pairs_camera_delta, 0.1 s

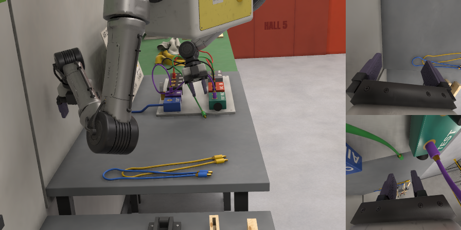R 106 -94 1844, 23 95 -23, 97 -24 0, 36. L -283 -10 1431, 8 82 57, 99 0 -15, 94. Base. Camera 665, -6 -93 -35

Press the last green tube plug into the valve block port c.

R: position x=+0 y=+9 z=+5 rotation rx=+0.3 ry=-0.1 rz=+0.1 | L: position x=+0 y=+0 z=+0 rotation rx=+0.1 ry=+0.0 rz=+0.0 | base forward=+0 left=+0 turn_left=+0.0
